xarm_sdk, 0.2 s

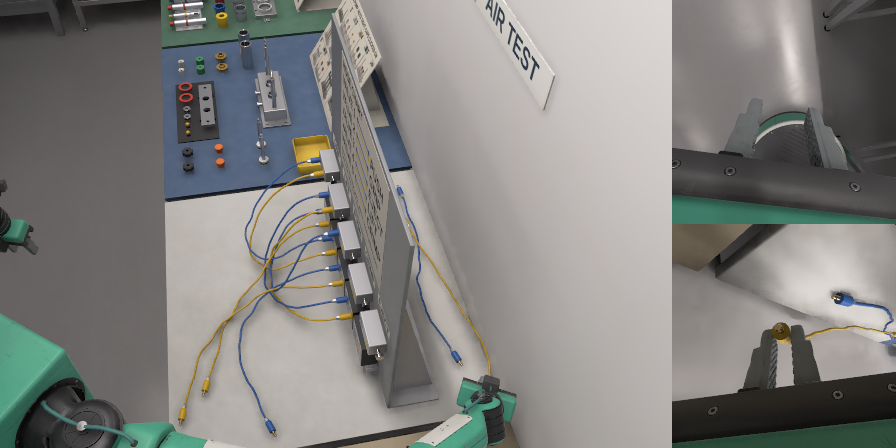R 638 -744 67, 73 11 -67, -14 99 0, 14. L 395 346 163, 25 9 -96, 34 -94 0, 40. Base. Camera -95 -759 1355, 58 31 -76, 47 -88 0
right.set_servo_cartesian([638.4, -744.0, 67.3, 179.9, 47.9, -172.0])
right.set_gripper_position(107)
left.set_servo_cartesian([394.7, 345.7, 162.9, 179.8, -15.4, 20.0])
left.set_gripper_position(307)
base.move(0.0, 0.0, 0.0)

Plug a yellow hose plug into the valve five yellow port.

right.set_servo_cartesian([623.3, -750.0, 111.8, 179.8, 48.0, -172.0])
right.set_gripper_position(0)
left.set_servo_cartesian([394.6, 345.7, 162.9, 179.8, -15.4, 20.0])
